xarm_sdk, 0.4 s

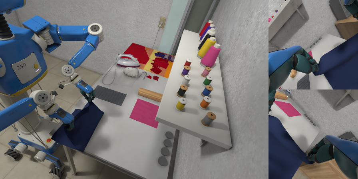R 487 -177 166, 0 -1 -100, 100 1 0, 0, tips 15 40 125, 21 49 125, 5 50 126. L 492 40 166, 22 0 -98, -98 -1 -22, 0, tips 15 -39 125, 20 -50 125, 5 -51 125. Base. Camera 844 -542 917, -10 73 -68, 94 29 16
right.set_servo_cartesian([487.5, -176.6, 166.3, 179.7, 0.3, 90.4])
right.set_gripper_position(0)
right.move_thumb(14.8, 39.8, 125.2)
right.move_index(21.0, 49.0, 125.2)
right.move_middle(4.6, 49.9, 125.9)
left.set_servo_cartesian([492.2, 40.1, 166.4, -167.3, -0.3, -89.7])
left.set_gripper_position(0)
left.move_thumb(14.9, -38.9, 125.4)
left.move_index(20.3, -49.6, 125.4)
left.move_middle(4.6, -50.7, 125.3)
base.move(0.0, 0.0, 0.0)

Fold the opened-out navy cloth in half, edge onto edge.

right.set_servo_cartesian([446.4, -178.6, 131.6, 178.6, 0.2, 90.4])
right.move_thumb(17.2, 59.5, 117.7)
right.move_index(19.6, 37.0, 120.1)
right.move_middle(4.9, 44.0, 122.8)
left.set_servo_cartesian([450.4, 38.1, 126.5, -165.6, -0.1, -89.7])
left.move_thumb(16.4, -58.7, 118.1)
left.move_index(19.8, -37.3, 120.3)
left.move_middle(4.9, -44.7, 122.5)
base.move(0.0, 0.1, 0.0)
